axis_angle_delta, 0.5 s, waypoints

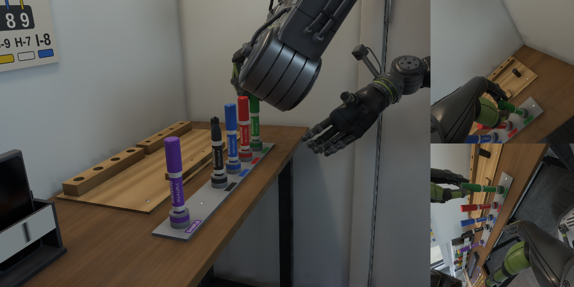R 233 113 843, -6 100 8, 61 10 -79, 96, tips 15 -12 123, 21 106 124, 4 106 125, -13 107 122, -28 104 102. L 411 112 874, 1 3 -100, -97 -24 -1, 14, tips 15 -33 124, 23 -61 125, 5 -61 124, -10 -43 56, -22 -42 51. Camera -161 775 1045, 70 -65 -30, -70 -71 -6

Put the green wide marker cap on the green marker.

right position: 0.0 0.0 0.0; rotation: -0.65 -0.76 -0.01 0.1; thumb: 0.0 0.0 0.0
left position: 0.0 0.0 0.1; rotation: -0.94 0.31 -0.13 0.5; gripper: 3.3; thumb: 0.0 1.1 0.0; index: 0.0 -1.1 0.0; middle: 0.0 -1.1 0.0; ring: 0.0 0.1 0.2; little: 0.0 0.0 0.0
